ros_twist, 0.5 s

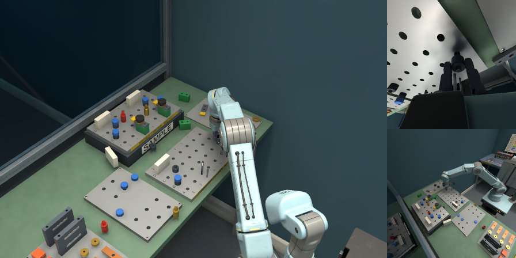R 503 -453 917, 0 -1 -100, -49 -87 0, 24. Base. Camera -138 662 2070, 42 -63 -66, -81 -59 4

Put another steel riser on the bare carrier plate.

twist: {linear: {x: 0.001, y: -0.001, z: -0.037}, angular: {x: 0.00, y: -0.01, z: 0.00}}
gripper: {position: 0.014}
cmd_vel: {linear: {x: 0.000, y: 0.000}, angular: {z: 0.000}}
